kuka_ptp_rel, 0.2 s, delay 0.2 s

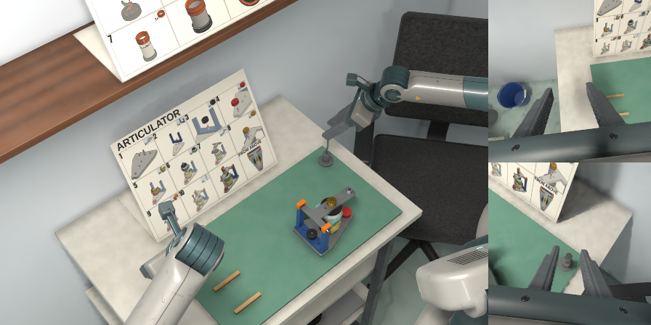R joints 119 85 -123 106 -92 51 7, 607 -543 147, 54 15 -83, 26 -97 0, 38. L joints 93 34 -62 120 -106 103 66, 616 117 343, 55 -12 -83, -22 -98 0, 60. Torso joints 711. Camera 38 586 1522, 39 -51 -77, -81 -59 -2

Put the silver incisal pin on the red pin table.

R: PTP_REL {A1 -0.05, A2 -0.03, A3 0.03, A4 -0.04, A5 0.02, A6 -0.02, A7 -0.01}
